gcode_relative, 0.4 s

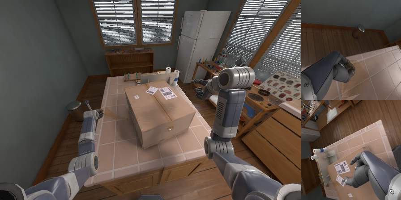R 578 -243 1367, 84 44 -31, 1 -58 -82, 28, tips 15 17 124, 15 77 126, 6 43 74, -10 40 66, -21 39 59. L 709 428 1022, 82 -28 -50, 0 -87 50, 0, tips 16 -41 122, 21 -49 125, 5 -49 122, -12 -47 121, -28 -49 110. Base. Head 0 41. Camera 119 0 1672, 75 0 -66, 0 -100 0

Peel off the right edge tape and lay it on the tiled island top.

T1 G91 G1 X0.0 Y0.0 Z0.0 A0.0 B0.0 C0.0 S28.7
T2 G91 G1 X-0.1 Y-4.0 Z-39.7
T2 M100 (middle) -0.2 -1.1 1.0
